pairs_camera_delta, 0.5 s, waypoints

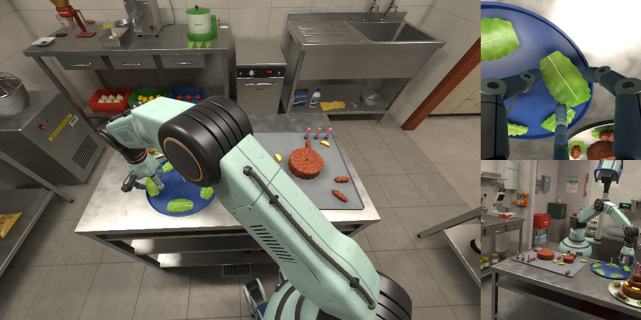R -312 85 683, 0 62 78, -77 -50 40, 60, tips 0 -36 146, 34 20 147, -33 20 146. Base. Head -20 52. Camera 1497, 0 -62 -78

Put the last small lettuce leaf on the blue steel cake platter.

position x=+2 y=+7 z=+6 rotation rx=-0.5 ry=-1.8 rz=+1.3 grip=-15 thumb thumb_x=+0 thumb_y=+3 thumb_z=-1 index index_x=-6 index_y=-3 index_z=-1 middle middle_x=+4 middle_y=-2 middle_z=-1 | base forward=+0 left=+0 turn_left=+0.0
